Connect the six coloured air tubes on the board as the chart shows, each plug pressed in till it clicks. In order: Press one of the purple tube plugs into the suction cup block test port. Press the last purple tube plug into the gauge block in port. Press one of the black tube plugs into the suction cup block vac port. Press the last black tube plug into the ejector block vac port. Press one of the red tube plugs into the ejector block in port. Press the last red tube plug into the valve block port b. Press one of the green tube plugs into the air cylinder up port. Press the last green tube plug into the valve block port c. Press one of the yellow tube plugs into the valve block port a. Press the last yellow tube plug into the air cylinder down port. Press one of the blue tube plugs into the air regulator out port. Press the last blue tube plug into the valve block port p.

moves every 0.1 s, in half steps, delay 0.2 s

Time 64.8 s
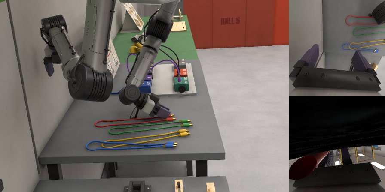C521 R516665622583555507491500600024e513583666 L423603585502597524599501486094e459588507

hold
R499502503500500500500
hold
hold
hold
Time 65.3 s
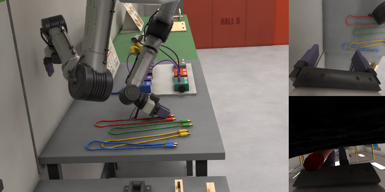C521 R516665622583555507491500600013e513583666 L423603585502597524599501486094e459588507

hold
R501486502
R501466502
R499434503499500503500
R500408504498500505500e501466568
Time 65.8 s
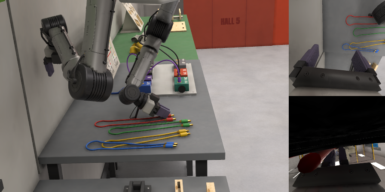C521 R516663622583555507491500600013e513582669 L423603585502597524599501486094e459588507

R500390513498498513500
R504384525497498520500
R509392545496498527500
R513402566496498534500
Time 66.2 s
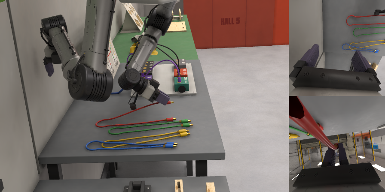C521 R516644624578562508490500600013e515573685 L423603585502597524599501486094e459588507

R516416587493498538500
R520432599494498540500
R524446610494498540500
R525456616494498540500e625394582
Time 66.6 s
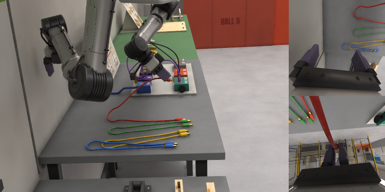C521 R518627636563577506489501599013e524562701 L423603585502597524599501486094e459588507

R524466619494498540500e637390564
R523474622494498540500
R523482622494498540500
R524488624495498541500
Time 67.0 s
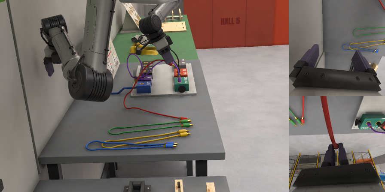C521 R524616662535593503487502599013e557535720 L423603586502597524599501486094e459588507

R523492626495498541500
R523496626495498541500
R523500626493496542500
R523504622493496542500
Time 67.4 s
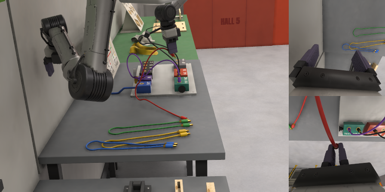C521 R528614685511599499485502599013e580521718 L423603585502597524599501486094e459588507

R522508616493498538500
R518510609494498535500
R514512593497498531500
R513512575498500526500
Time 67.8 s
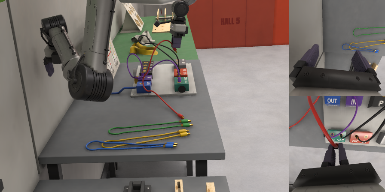C521 R534615713480598494482503598013e598510711 L424603585502597524599501486094e459588507

R512514560498500522500
R511514558499498519500
R511518558498498517500
R511526558498498517500
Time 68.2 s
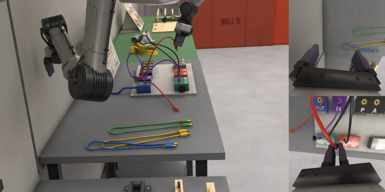C521 R536617726464593492482501598013e599510711 L423603585502597524599501486094e459588507

R511532558498498517500
R508540557498498517500e474550507
R508562553498500517500e470574500
R509586541500500512500e465598494
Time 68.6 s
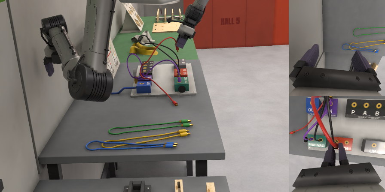C521 R539624740452587490480500598013e593517713 L423603585502597524599501486094e459588507

R504592525e464600488
R501584511501500502500e469590481
R501556502e481562483
R499532498e488536491
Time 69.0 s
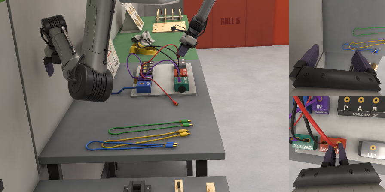C521 R540638747446584489480500598013e588532712 L423603585502597524599501486094e458588507

R500512500e495514496
Re499506498
hold
hold
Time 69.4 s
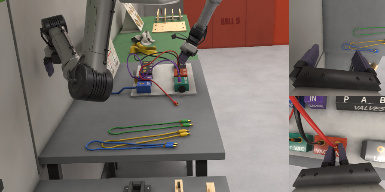C521 R540646748446583489480499598013e585541709 L423603585502597524599501486094e459588507

hold
hold
R498506501497500504500
R496512500498500508500
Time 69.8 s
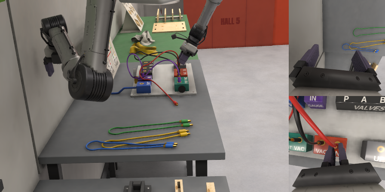C521 R540646748446584489480499598013e585541709 L423603585502597524599501486094e459588507

R496518497498500508500
R499518498e495528487
R500516500e498524488
R499512498
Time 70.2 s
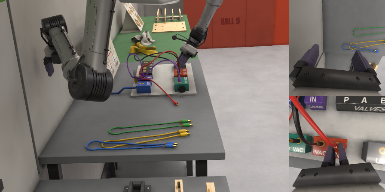C521 R540648748443581488480500598013e583545708 L423603585502597524599501486094e459588507

R500506500
R500504500
hold
hold
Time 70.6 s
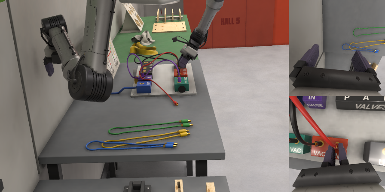C521 R540651748442581488480500598013e583548706 L423603585502597524599501486094e458588507

R498512496
R499518494501500497500
R498518492500500496500
R500516491501500493500e499510494
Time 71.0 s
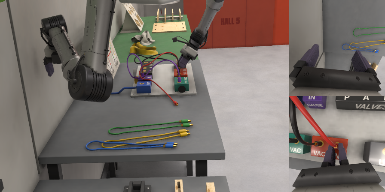C521 R540651748442581488480500598013e582549706 L424603586502597524599501486094e458588507

R498514492501500490500e500506496
R497514490501500490500e501504497
R498514492498500501500e497518490
R503516494497500511500e493534479
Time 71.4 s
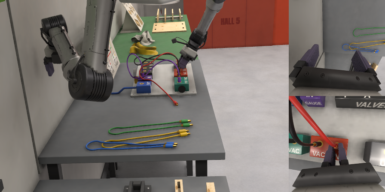C521 R540652747445582489480500598013e583550705 L423603586502597524599501486094e459588507

Re493530483
R501514493499500498500
hold
hold
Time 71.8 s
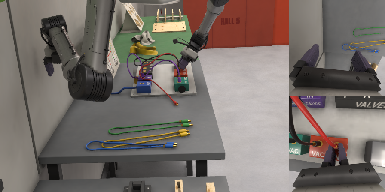C521 R540653748441580488480500598013e583553703 L423603586502597524599501486094e459588507

hold
R500506496
R500500500502498499511e503504496
hold
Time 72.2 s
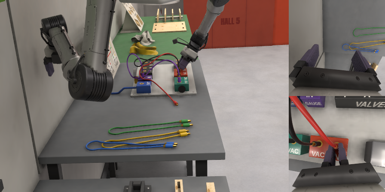C521 R540653748442580488480500598013e583553703 L423603586502597524599501486094e459588507

R500500500500500500500
hold
R500500500
hold
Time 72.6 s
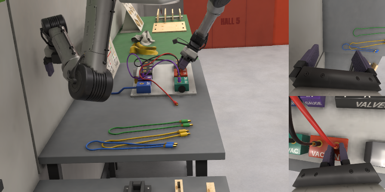C521 R540653748442580488480500598022e583554702 L423603585502597524599501486094e459588507

hold
R503494501
R505484502
R512466500498502496500e535470501
R513448500496504493518e548454504
